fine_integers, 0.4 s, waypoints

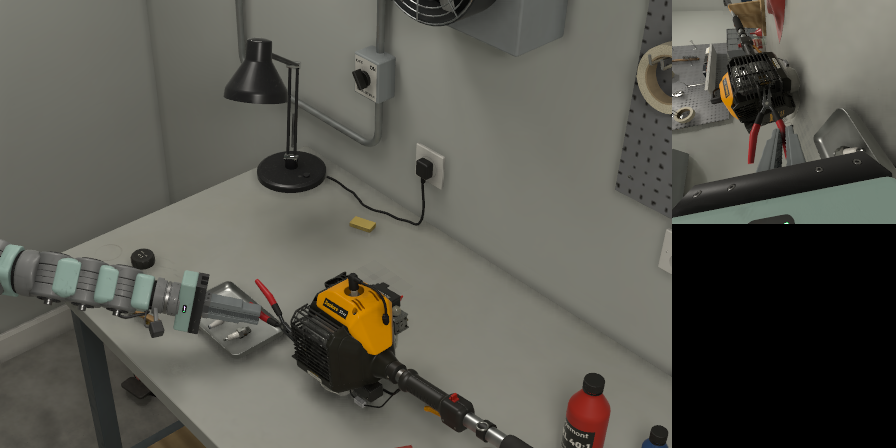R 535 417 92, 70 67 -23, -11 -21 -97, 9. Base. Camera 1712 -519 1379, -58 57 -58, 70 71 -1
53477,41701,9205,-17217,6636,-6248,896,0,0,0

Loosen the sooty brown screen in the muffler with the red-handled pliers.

53552,41766,9327,-17195,6614,-6261,0,-2,45,-1
